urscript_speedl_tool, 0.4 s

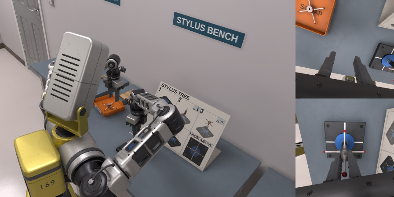R 0 790 873, 0 100 0, 52 0 85, 15. L -132 731 1074, 0 100 0, 71 0 -70, 42. Base. Camera 927, 4 56 83, 100 -7 0

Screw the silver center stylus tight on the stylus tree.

speedl(in_tool([0.002, -0.002, 0.000, 0.00, 0.00, -0.01]), a=5) # right
rq_move(186) # right
speedl(in_tool([0.000, 0.000, 0.000, 0.00, 0.00, 0.00]), a=5) # left
rq_move(158) # left
set_base([0.000, 0.000, 0.000])
